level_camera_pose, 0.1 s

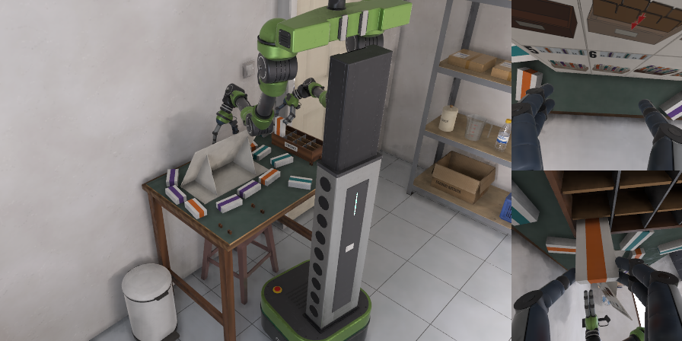R 135 1202 2319, -48 71 -52, 72 -2 -69, 49, tips 0 -33 145, 12 33 146, -12 33 146. L -160 1191 2102, -1 100 4, -75 2 -67, 120, tips 0 69 145, 12 -68 147, -12 -68 147. Base. Camera 2168, 0 55 83, 100 0 0
R534801830452571448572498431049t500500500i500500500m500500500 L460798775499600504425502433120t500500500i500500500m500500500 B500500500

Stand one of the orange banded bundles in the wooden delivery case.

R534808830452571448572498431034t500527493i500477494m500477494 Li500499500m500499500
